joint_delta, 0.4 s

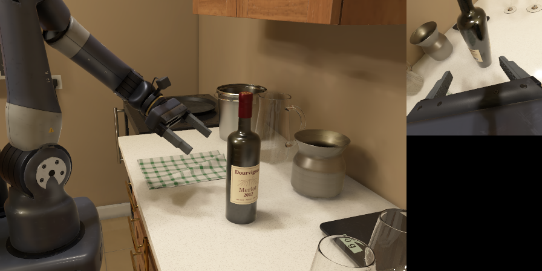R joints -34 8 121 -71 59 122, 420 28 171, 64 -54 -54, -67 -74 -4, 103. Torso joints 518. Camera 171 -780 480, 29 90 -33, 95 -31 1

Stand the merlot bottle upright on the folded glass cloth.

R517576478412587586506
